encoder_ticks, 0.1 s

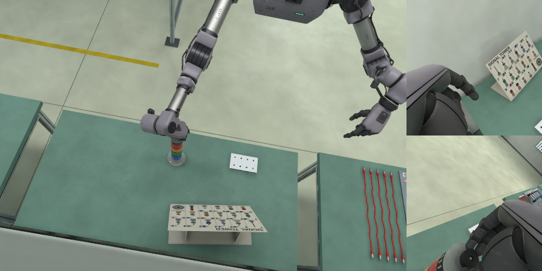R joints 52 15 33 38 -110 -126, 542 -349 324, 0 0 -100, -47 88 0, 24, tips 15 25 124, 22 63 126, 5 64 125, -11 40 66, -27 38 59. L joints 17 45 126 61 -91 24, 480 324 555, -8 -24 -97, -97 23 3, 48, tips 15 -3 124, 24 -90 126, 5 -43 74, -11 -40 66, -27 -38 59. Torso joints 720. Base. Camera 1040 -267 1452, -42 3 -91, -15 98 10
2638,2217,2426,2485,802,611,24,15,25,124,22,63,126,5,64,125,-11,40,66,-27,38,59,2241,2563,3478,2745,1011,2322,48,15,-3,124,24,-90,126,5,-43,74,-11,-40,66,-27,-38,59,720,0,0,2048

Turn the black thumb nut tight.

2535,2251,2613,2596,824,819,5,17,43,120,21,55,123,5,58,122,-11,40,64,-27,38,58,2241,2563,3478,2745,1011,2322,48,15,-3,124,24,-89,126,5,-43,74,-12,-40,65,-27,-38,59,719,0,0,2048
